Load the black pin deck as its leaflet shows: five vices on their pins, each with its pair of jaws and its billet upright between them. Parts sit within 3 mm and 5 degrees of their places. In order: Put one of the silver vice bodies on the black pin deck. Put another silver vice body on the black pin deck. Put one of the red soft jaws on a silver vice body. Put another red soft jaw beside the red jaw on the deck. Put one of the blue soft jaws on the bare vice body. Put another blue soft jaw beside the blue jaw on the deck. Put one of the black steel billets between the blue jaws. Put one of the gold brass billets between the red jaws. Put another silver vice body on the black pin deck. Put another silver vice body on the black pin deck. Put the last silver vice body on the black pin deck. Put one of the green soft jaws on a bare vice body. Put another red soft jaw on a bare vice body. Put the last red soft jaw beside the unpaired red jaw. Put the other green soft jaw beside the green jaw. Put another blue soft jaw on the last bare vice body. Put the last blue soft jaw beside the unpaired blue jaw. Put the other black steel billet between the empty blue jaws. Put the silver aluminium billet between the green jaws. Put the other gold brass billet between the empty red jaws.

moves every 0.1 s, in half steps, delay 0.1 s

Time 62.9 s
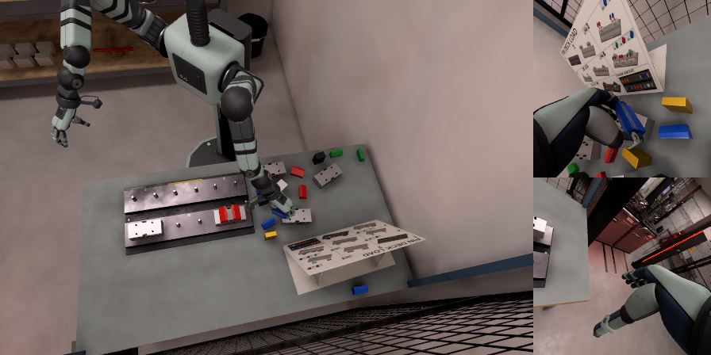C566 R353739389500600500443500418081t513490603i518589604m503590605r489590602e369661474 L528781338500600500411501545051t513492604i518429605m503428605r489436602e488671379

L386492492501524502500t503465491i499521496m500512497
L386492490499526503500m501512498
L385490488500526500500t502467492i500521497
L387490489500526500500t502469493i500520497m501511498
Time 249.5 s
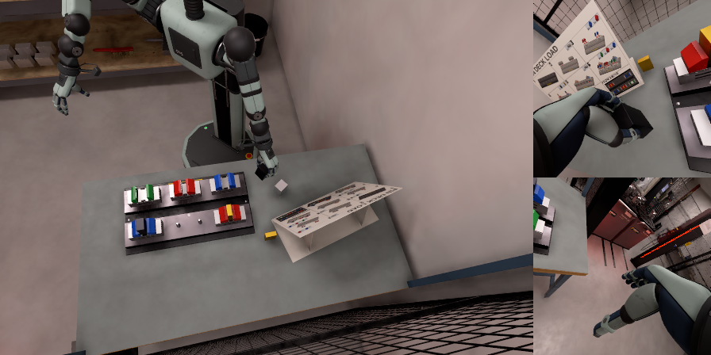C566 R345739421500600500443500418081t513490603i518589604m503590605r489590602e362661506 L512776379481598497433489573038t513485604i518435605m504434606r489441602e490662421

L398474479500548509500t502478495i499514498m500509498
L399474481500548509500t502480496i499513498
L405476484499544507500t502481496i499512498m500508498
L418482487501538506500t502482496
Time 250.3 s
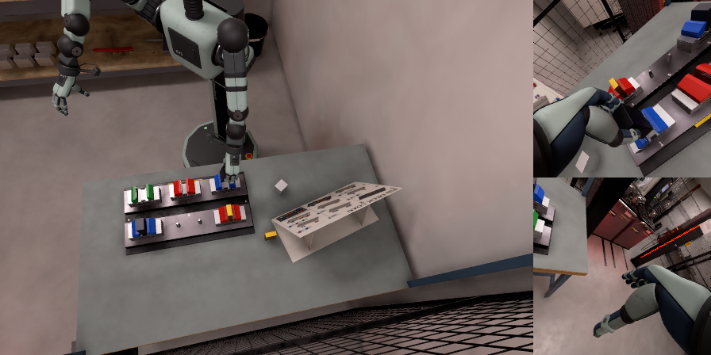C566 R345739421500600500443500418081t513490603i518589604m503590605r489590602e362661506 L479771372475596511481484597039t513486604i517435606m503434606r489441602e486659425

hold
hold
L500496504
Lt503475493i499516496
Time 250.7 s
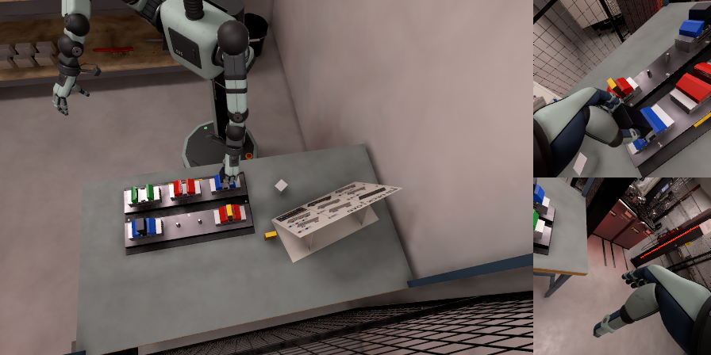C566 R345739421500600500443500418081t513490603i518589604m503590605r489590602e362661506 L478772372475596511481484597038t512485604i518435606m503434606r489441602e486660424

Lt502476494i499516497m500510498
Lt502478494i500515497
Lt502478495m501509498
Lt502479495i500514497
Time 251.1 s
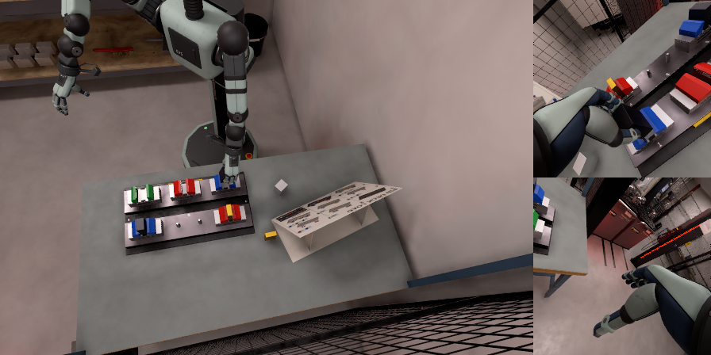C566 R345739421500600500443500418081t513490603i518589604m503590605r489590602e362661506 L478772372475596511481484597038t513486604i518435606m503434606r489441602e486660424

hold
L501496502t502479495
L501500502t502478494
L501504502t502476494i499516497m500510497
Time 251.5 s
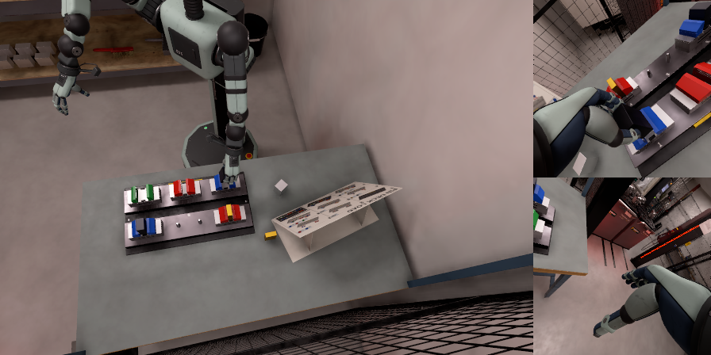C566 R345739421500600500443500418081t513490603i518589604m503590605r489590602e362661506 L478773372475596511481484597039t513486604i518435605m504434606r489441602e486660424

L504504503t502475493
L506504504t503473493i500517497m500511497
L507506505i500517496
L507508505502500499500
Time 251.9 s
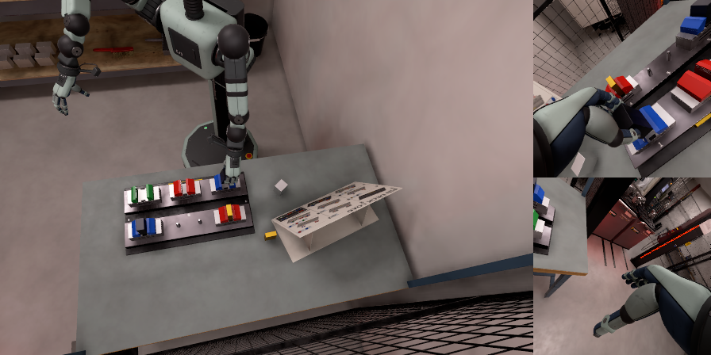C566 R345739421500600500443500418081t513490603i518589604m503590605r489590602e362661506 L479775372475596511481484597038t513486604i518435606m503434606r489441602e486661422

L504508504t502474493
L496510502502502490500
L487512502504504480500t502476494i499516497m500510497
L482512500505504473500i499515497
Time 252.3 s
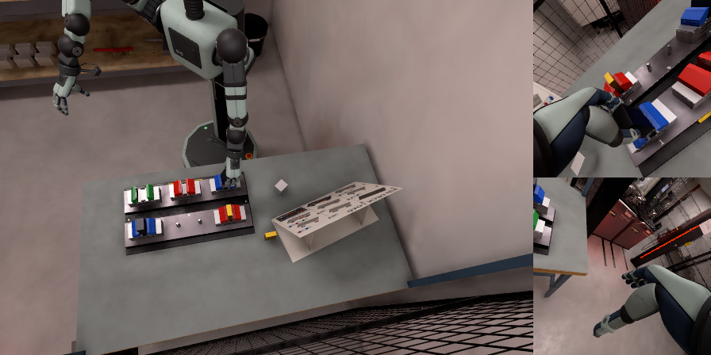C566 R346739421500600500443500418081t513490603i518589604m503590605r489590602e362661506 L480778372479597513481483597038t513486604i518435605m504434606r489441602e485663420

L482512500505504473500
L488512499504504480500
L496510497502502490500
L501508497
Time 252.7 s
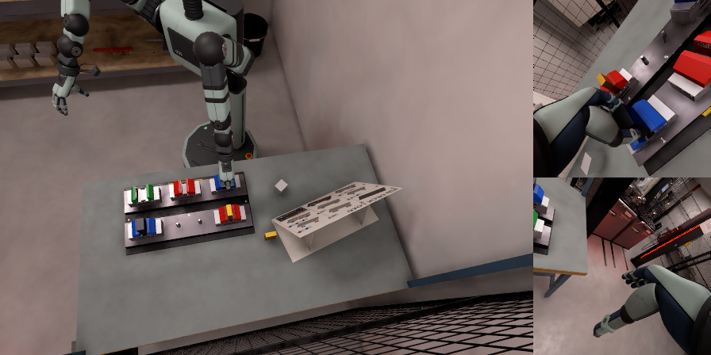C566 R345739421500600500443500418081t513490603i518589604m503590605r489590602e362661506 L477782372496599516481483597038t513486605i517435605m503435605r489441602e471666419

L503506496
L502502499497500499500
L499500503492500497500
L497498508487500495500
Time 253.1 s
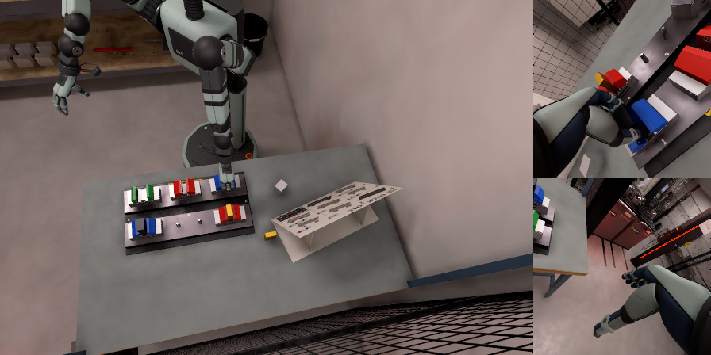C566 R345739421500600500443500418081t513490603i518589604m503590605r489590602e362661506 L477783371497599515481484597038t513486605i517435605m503435605r489441602e469668418

L497500513482500495500
L499500512483500497500
L499500512486500498500
L500498509490500498500
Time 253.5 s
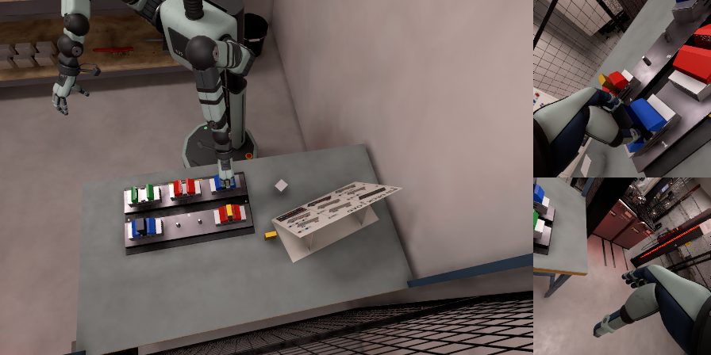C566 R345739421500600500443500418081t513490603i518589604m503590605r489590602e362661506 L477784372499600504481496598038t513486605i517435605m503435605r489441602e464669419

Lt501475493
hold
hold
L499500503t500486498i500509499m500505499
Lt500499500i500501500m500501500
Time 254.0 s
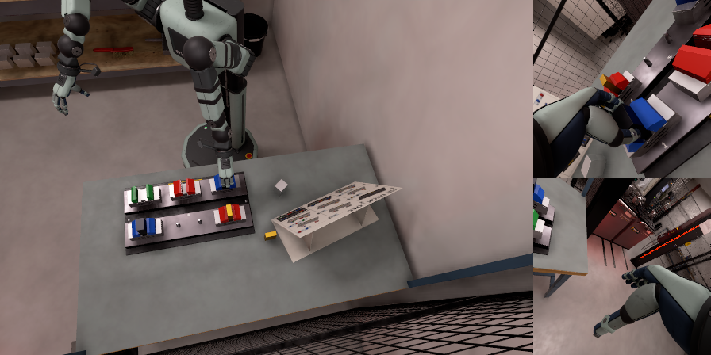C566 R345739421500600500443500418081t513490603i518589604m503590605r489590602e362661506 L477784373500600501481499598038t513486604i517435605m503435605r489441602e462670419

L499498503t500501500i500499500m500499500r500499500
hold
Lt500501500i500499500m500499500r500498500
Lm500499500r500498500
L502498504t501504500i500496500m500496500r500495500
Lt500507500i500493500m500493500r500489500
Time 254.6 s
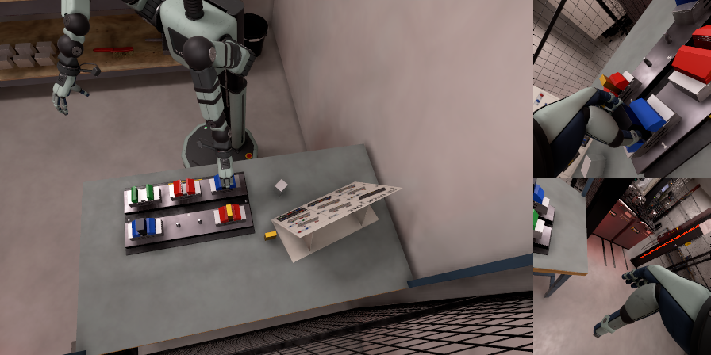C566 R345739421500600500443500418081t513490603i518589604m503590605r489590602e362661506 L477784373500600501481499598043t513488605i517432606m503433605r489440602e462670419

Lt500506500i500494500m500494500r500489500
Lt500503500i501498500m500498500
hold
hold
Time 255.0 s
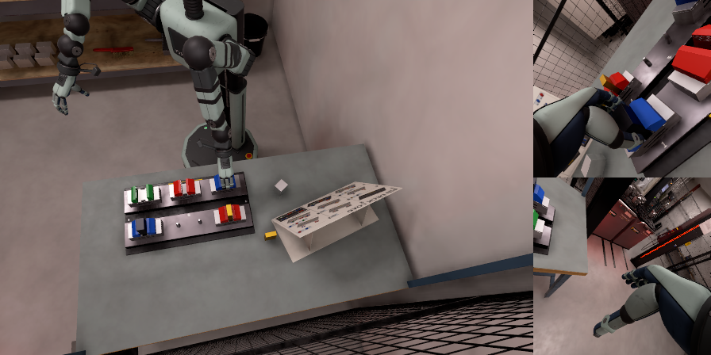C566 R345739421500600500443500418081t513490603i518589604m503590605r489590602e362661506 L477784373500600501481499598055t513494605i517426606m503426605r489429602e462670419

L501492502t500502500i500498500m501498500r500497500
L501482502
L505468502
L513452503500504500500
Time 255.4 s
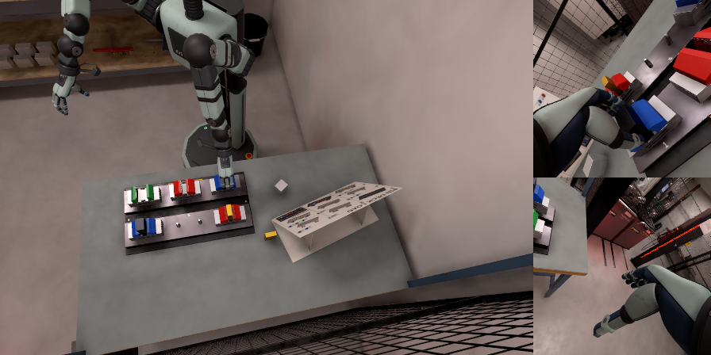C566 R345739421500600500443500418081t513490603i518589604m503590605r489590602e362661506 L477782373500600501481499598057t513495605i518425606m504426605r489426602e462669420

L525452505500512500500
L545468505500522500500
L564492504500530500500
L579514501500536500500
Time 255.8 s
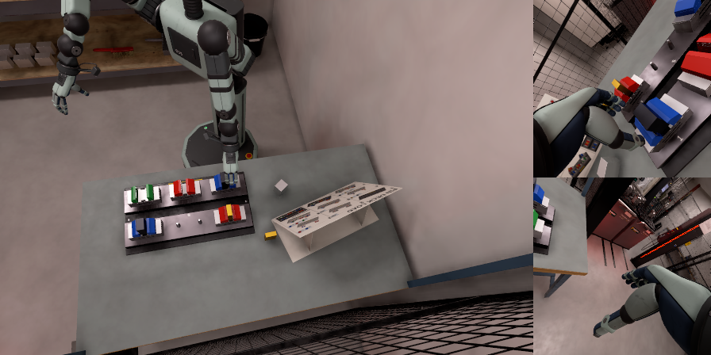C566 R345739422500600500443500418081t513490603i518589604m503590605r489590602e362661506 L483774373500600501492499600058t513496605i518425606m504425605r489425602e473661424

L583526501498538501500e638522472
L584532503498540501500e613536471
L583532506498540501500e581544469
L583530506499542498500e570548470
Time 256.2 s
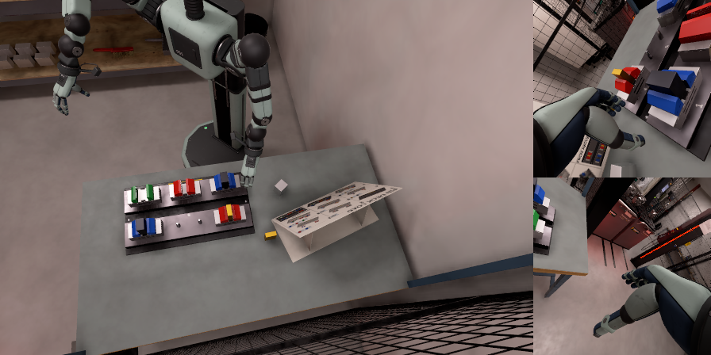C566 R346739421500600500443500418081t513490603i518589604m503590605r489590602e362661506 L500780373500600501519499598058t513496605i518425606m504425605r489425602e500665419

L580528505497542499500e561552470
L580530505497540499500e561556474
L583530506497538499500e565556483
L580530505500538500500
